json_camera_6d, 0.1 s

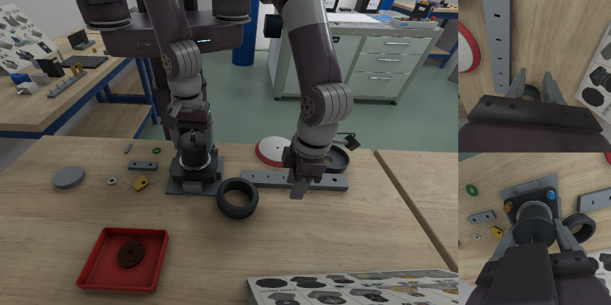R -97 -21 571, -1 73 68, 99 8 -7, 77. L 158 83 506, -2 73 68, -6 68 -73, 36. Base. Camera 499, 2 -73 -68
{"right": {"position": [-0.097, -0.021, 0.571], "rotation": [0.110, -0.674, 0.730, 0.994, 0.084, -0.072], "gripper": 0.077}, "left": {"position": [0.158, 0.083, 0.506], "rotation": [0.998, 0.052, -0.033, -0.059, 0.679, -0.731], "gripper": 0.036}, "base": [0.000, 0.000, 0.000]}

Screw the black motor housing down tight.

{"right": {"position": [-0.096, -0.020, 0.573], "rotation": [0.350, -0.633, 0.691, 0.937, 0.247, -0.248], "gripper": 0.067}, "left": {"position": [0.158, 0.083, 0.506], "rotation": [0.998, 0.052, -0.033, -0.059, 0.679, -0.731], "gripper": 0.036}, "base": [0.000, 0.000, 0.000]}
